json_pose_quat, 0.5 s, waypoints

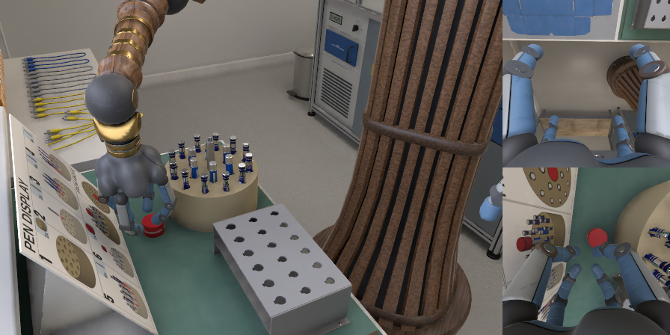R 729 -395 893, -14 -5 -99, -38 93 0, 36, tips 0 -28 179, 28 0 179, 0 28 179, -28 0 179. L 701 293 1149, 0 0 -100, 20 -98 0, 195, tips 0 110 179, 110 0 179, 0 -110 179, -110 0 179. Camera 1229 142 1482, -72 -41 -56, -50 87 1
{"right": {"position": [0.729, -0.395, 0.893], "rotation": [0.073, 0.193, -0.978, 0.014], "gripper": 0.036, "thumb": [0.000, -0.028, 0.179], "index": [0.028, 0.000, 0.179], "middle": [0.000, 0.028, 0.179], "ring": [-0.028, 0.000, 0.179]}, "left": {"position": [0.701, 0.293, 1.149], "rotation": [0.001, 0.995, 0.101, 0.000], "gripper": 0.195, "thumb": [0.000, 0.110, 0.179], "index": [0.110, 0.000, 0.179], "middle": [0.000, -0.110, 0.179], "ring": [-0.110, 0.000, 0.179]}}

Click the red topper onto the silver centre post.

{"right": {"position": [0.718, -0.401, 0.894], "rotation": [0.051, 0.201, -0.978, 0.011], "gripper": 0.060, "thumb": [0.000, -0.041, 0.179], "index": [0.041, 0.000, 0.179], "middle": [0.000, 0.040, 0.179], "ring": [-0.040, 0.000, 0.179]}}
